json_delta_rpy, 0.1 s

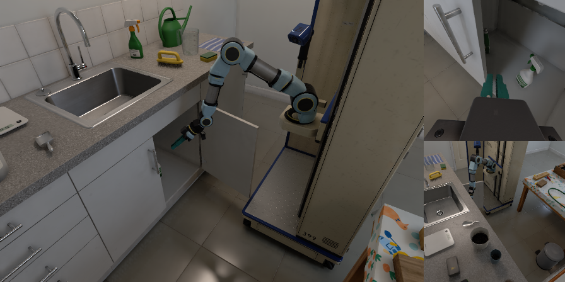R 509 -674 613, 49 -56 -67, -77 -64 -3, 6. Camera 1297 87 1502, -66 -43 -62, -54 84 -1

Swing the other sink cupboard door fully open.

{"arm": {"position": {"x": 8.8, "y": -5.6, "z": -5.8}, "rotation": {"roll": -1.2, "pitch": -0.6, "yaw": 1.4}, "grip": 0.00}}
